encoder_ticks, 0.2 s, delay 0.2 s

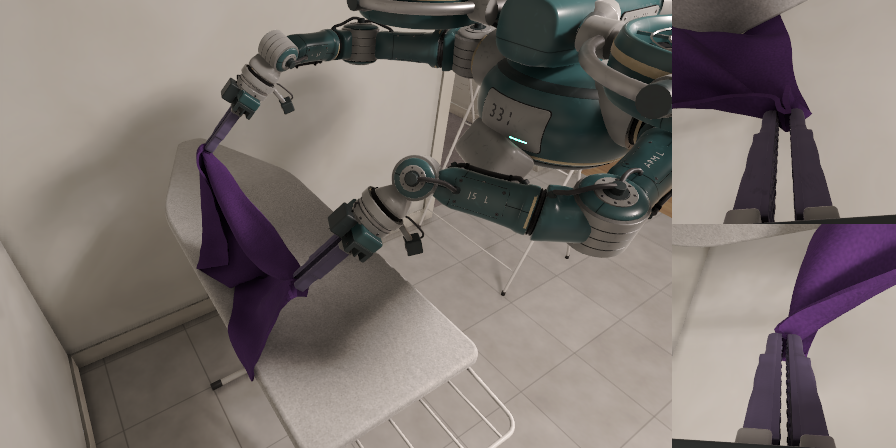R joints 84 58 -75 77 -121 67 -140, 522 -394 1146, 61 -22 -76, 32 95 -2, 4. L joints 80 16 -81 76 52 -57 42, 533 -4 1100, 63 -30 -72, 42 91 -1, 9. Torso joints 676. Camera 756 437 1585, -43 -67 -61, -84 54 0
3005,2711,1192,2930,671,2811,454,4,2955,2228,1122,2908,2639,1395,2523,9,676

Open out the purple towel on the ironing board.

3026,2622,1193,2814,549,2724,506,0,3006,2253,1179,2819,2705,1485,2376,8,677
